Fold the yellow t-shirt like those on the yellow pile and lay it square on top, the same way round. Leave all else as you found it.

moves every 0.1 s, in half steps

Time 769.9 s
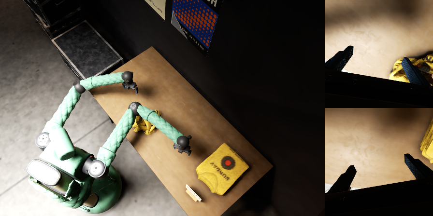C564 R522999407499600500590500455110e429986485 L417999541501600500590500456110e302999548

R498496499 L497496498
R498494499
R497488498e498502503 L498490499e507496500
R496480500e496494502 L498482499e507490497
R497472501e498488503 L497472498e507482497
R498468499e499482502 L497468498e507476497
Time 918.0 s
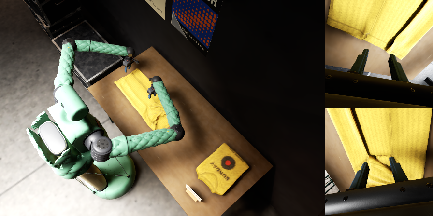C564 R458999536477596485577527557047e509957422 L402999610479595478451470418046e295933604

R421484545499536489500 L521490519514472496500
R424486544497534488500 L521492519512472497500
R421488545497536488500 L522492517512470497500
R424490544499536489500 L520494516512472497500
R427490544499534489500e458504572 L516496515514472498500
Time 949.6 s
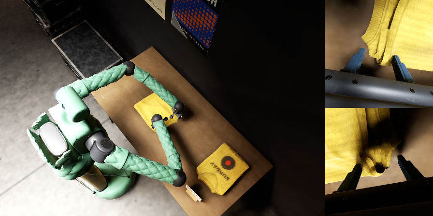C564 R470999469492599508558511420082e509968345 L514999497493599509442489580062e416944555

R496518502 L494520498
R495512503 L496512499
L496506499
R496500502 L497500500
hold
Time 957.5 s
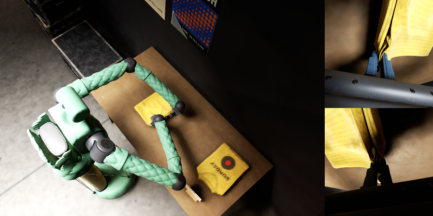C564 R465999475476593528555537425009e508965339 L507999504477593528445464575009e420932554

R495476503503500502500 L495474503
L496486502
hold
hold
hold
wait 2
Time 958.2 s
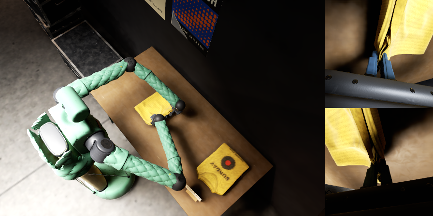C564 R465999476475592529554538425009e508965338 L507999505477593529446463575009e420930554

R495488503498500499500 L493486505
R491476508e509490520 L490474510498500499500
R489460514498502496500e513488526 L486460514497500498500
R486450517497502495500 L483450515497502498500
R484444518495500496500 L482444516497502495500e484472523
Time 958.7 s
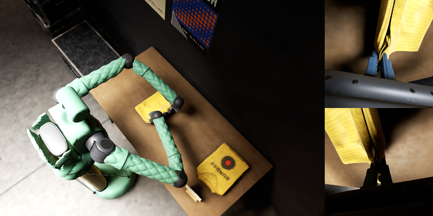C564 R463999479478594527555535424009e510963343 L504999508479594528446465576009e417926559

R485444516495500496500 L480442515497500495500
R483444515495502496500 L483442515495500496500
R485446516497502495500 L486446514497500498500
R484446518497500495500 L486444517497502498500
R484446518495500496500 L484442518495502496500
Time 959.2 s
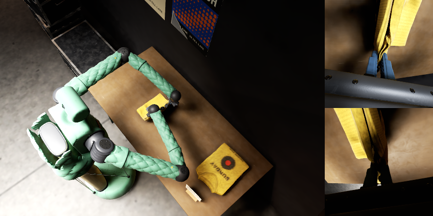C564 R460999483482595524555530422009e514959352 L501999512483595524445470578009e410917567

R484446518495500496500 L484444518495500496500
R486444517494500495500 L485444519495500496500
R485446516494500495500 L483446515494500495500e482478519
R486444514494500495500e514474547 L483444515494498495500e479476519
R484444513494498495500 L484444513494498495500e478482518
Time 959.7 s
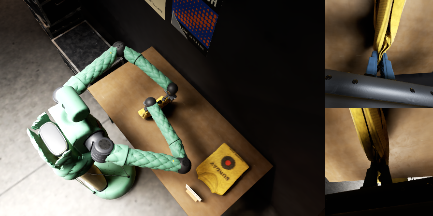C564 R457994487486597519556524421009e518954364 L498992516487597520444476579009e402909575

R486444512494498495500 L484444513492500497500e478488518
R484442513494500495500 L483444515492500497500e479484517
R487440513494500495500 L486440517494498495500e475482519
R486444512492498497500 L486442514494498495500e476486517
R488442511491498495500 L487440513494498495500
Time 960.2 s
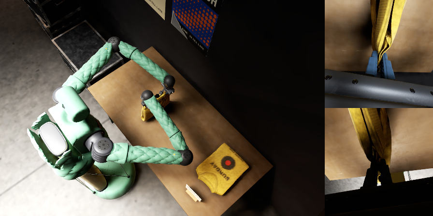C564 R454979490490599514558517420009e521947376 L494978520490599514442483580009e394903581

R491440508492498494500 L491438508492498494500
R492440504492498494500 L491440505491500495500
R497440500491500493500 L494440501491500495500
R502440497491500493500 L498440499491498493500
R506442492491498493500e507456521 L501440498491498493500e489490507
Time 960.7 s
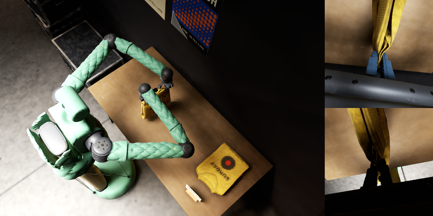C564 R454963491496600505560507420009e522937385 L494961521496600505440494580009e388899585

R510442490491496493500e508434512 L498440499491498493500e489486504
R513452487492492494500e511428496 L498452499492492494500
R517462485494488495500e508446486 L496464502494486495500
R518472484495482496500e505450481 L496474502495482496500
R520478485497478498500e504452475 L496478502497480498500
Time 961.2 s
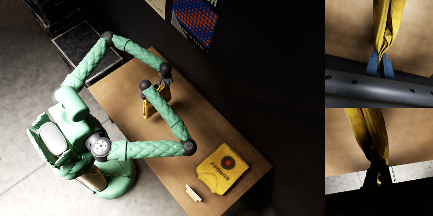C564 R459953487500600499568499427009e525920384 L494951521501600500432501573009e384895586

R521482483498478499500e502468471 L496482502498478499500
R524484483498478499500 L496486502498476499500
R525486481498476499500 L495486503498476496500
R524488483497478498500 L493488505500478497500
R514492488497486498500 L495490503498486499500
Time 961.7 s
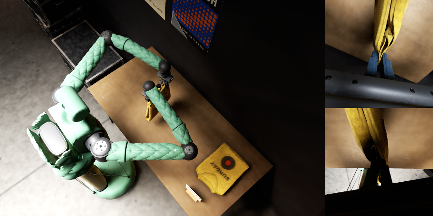C564 R466950482502600498581497442008e525915376 L493948522502600499419503558009e382893587

hold
R496496502501500498500 L496498502
hold
R496496499
hold
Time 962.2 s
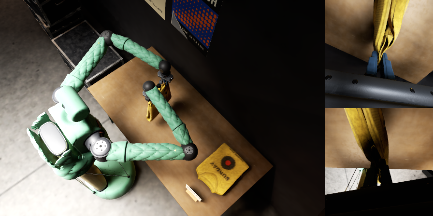C564 R466950482502600498582497443008e525915375 L493948522502600498418503558009e382893588

hold
hold
hold
R494496501
hold
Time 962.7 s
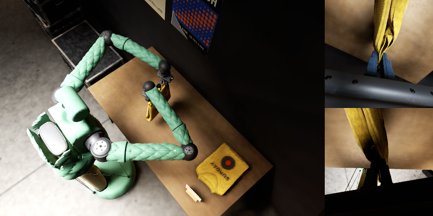C564 R466950482502600498582497443008e525915375 L493948522502600498418503558009e382893588

hold
hold
hold
hold
R498496499500498500500 L496496499500498500500
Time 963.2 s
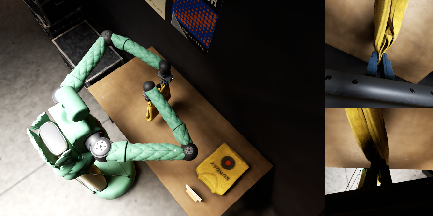C564 R466950482502600498582497443008e525915375 L493948522502600498418503558009e382893588

R509492492500490500500 L496492502500490500500
R521488483498482499500 L496488502500480497500
R528486481498478499500 L496486502500476497500
R528486484500476497500 L495488503498476499500
R527488486498476496500 L495488503497476498500
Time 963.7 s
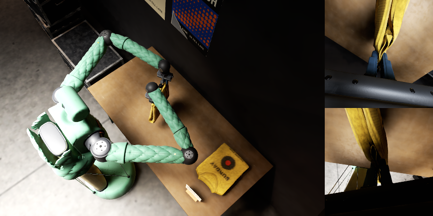C564 R473948478504600499591496458008e525914369 L493946523504600498409504542008e381892588

R528490487498476496500 L495490503498478496500e500500500
R530492488498476496500 L493490502500478497500
R533492488500476497500 L494492501500476497500
R534494489500478497500 L496496499500476497500
R534494489500476497500 L496496499500476497500
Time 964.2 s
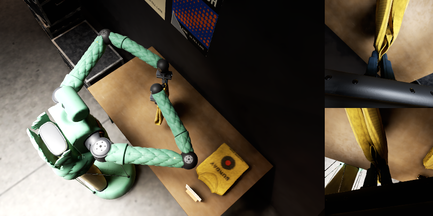C564 R482946475506600499597493478008e524914361 L492945523507600499403507522008e380891589

R532496492498476496500 L494496498500478497500
R533498493498476496500 L494496498498476496500
R532498495501478496500 L496496499498476496500
R535498495501478496500e497500482 L496496499500476497500e505498497
R535498495500478497500 L495496496500478497500
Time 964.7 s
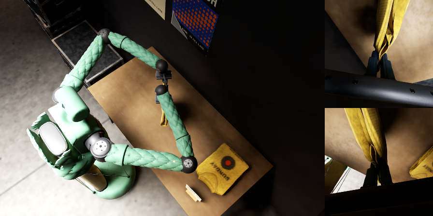C564 R492947473510600500600490499008e523914355 L492945523510600500400510501008e379890589

R534498496498476496500 L494494495500476497500
R532496498499476494500 L494496495500476497500
R534496499501476496500 L495496496501476496500
R533496501500478497500 L494496495501478496500
R529496502500478497500 L495496493500478497500
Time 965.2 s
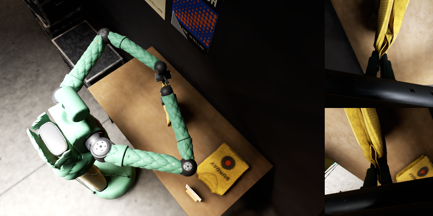C564 R502947472512599502597488520008e522914351 L491945521513599502403513480008e378889589

R529494505501476498500 L495496493500476497500
R532494505502476497500 L493496492500476497500
R530496504501476496500 L493496492501476498500e515498491
R532496505500476497500 L493498489501476498500e515496491
R531494506501476498500 L493498489501476498500e515498491
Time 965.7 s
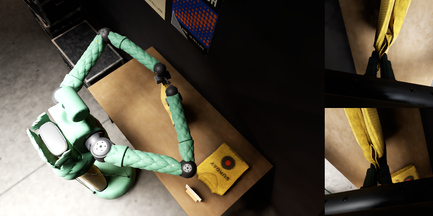C564 R511947474513599505590486541008e522914348 L490945519513599506410515460008e379887588

R529494508502476497500 L493498489500476497500e513502493
R529496508502476497500 L493498489500476497500
R528496507500478497500 L493496489501478498500
R529496508500478497500 L493496489501476498500
R528494510501478498500 L495494491501476498500
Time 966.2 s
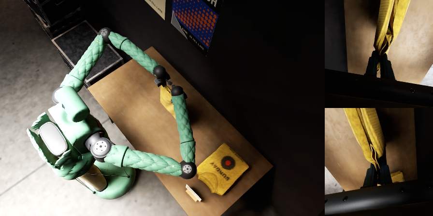C564 R519946476513599509581484557008e522914347 L489945516513599509419516443008e381885586

R522496507501480498500 L493496492500482497500
R515496504501486498500 L494496495500486497500
R506496502501492498500 L494498498
L496496499
hold
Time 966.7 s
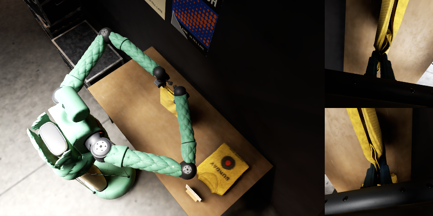C564 R523946477513599511574483565008e522915346 L489945515514598510426517435008e382885586

hold
hold
hold
hold
hold
hold
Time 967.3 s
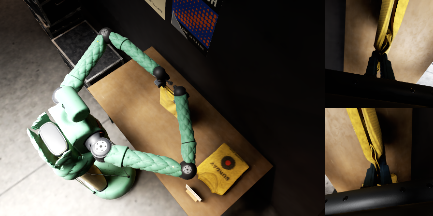C564 R524946477513599511574483565008e522915346 L489945515514599510426517435008e382885586

hold
hold
hold
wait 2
B500498500
B500494500
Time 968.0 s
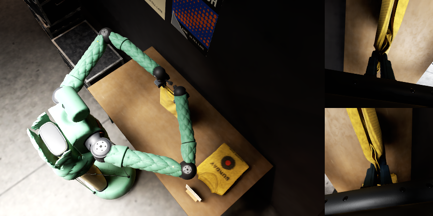C564 R524946476513599511574483565008e522915346 L489945514514599510426517435008e382885586

B500489500
B500484500
B500480500
B500476500
B500472500
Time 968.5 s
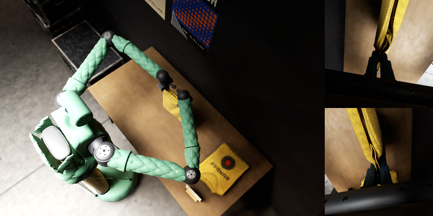C564 R530946468513599511574483565008e527915339 L496945506514599510426517435008e388885579

B500468500
B500464500
B500461500
B500458500
B500454500
